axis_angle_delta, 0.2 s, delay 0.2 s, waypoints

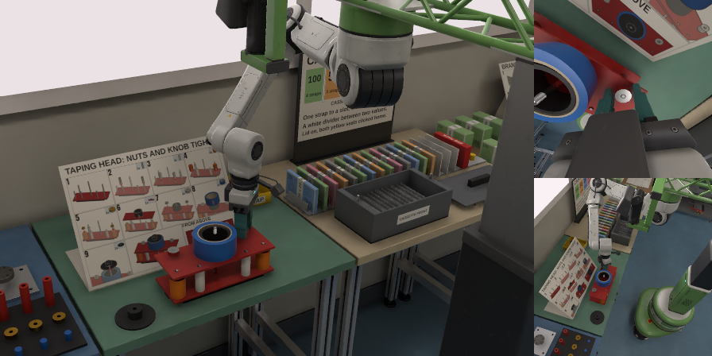R 579 136 100, 0 0 -100, 68 -73 0, 36. Base. Camera -572 830 931, 74 -49 -46, -54 -84 4

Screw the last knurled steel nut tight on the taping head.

position: 0.0 0.0 0.0; rotation: 0.00 0.00 1.00 17.0; gripper: 0.0
base: 0.0 0.0 0.0
